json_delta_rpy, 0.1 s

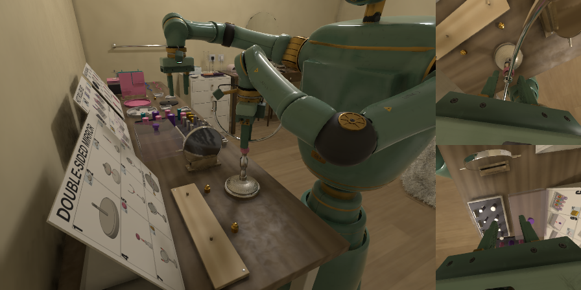R 494 -385 254, 0 0 -100, 100 5 0, 45. L 392 -67 176, 0 0 -100, -67 -74 0, 40. Camera 721 429 459, -39 -80 -45, -91 43 2

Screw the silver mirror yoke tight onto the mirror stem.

{"right": {"position": {"x": 0.0, "y": -0.1, "z": 0.0}}, "left": {"position": {"x": -0.3, "y": -0.5, "z": 6.8}, "rotation": {"roll": 0.0, "pitch": 0.0, "yaw": 6.8}}}
